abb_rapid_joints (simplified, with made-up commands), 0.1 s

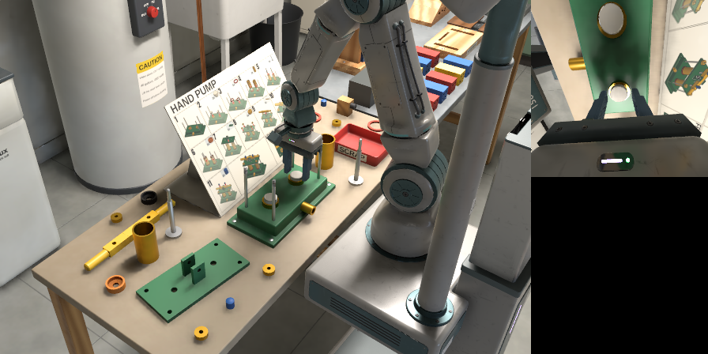R joints -11 15 -19 139 11 27 -110, 380 -39 74, 0 0 -100, 100 4 0, 44. Torso joints 505. Base. Camera -292 920 965, 49 -62 -61, -78 -63 0
MoveAbsJ [-10.6,15.2,-19.2,139.1,11.1,27.0,-110.2], v10, fine, tool0;
g_MoveTo 43.9;
Set_torso [504.9];
Set_base [0.0,0.0,0.0];

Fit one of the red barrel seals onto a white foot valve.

MoveAbsJ [-13.1,9.2,-21.4,137.3,6.1,34.3,-105.3], v300, fine, tool0;
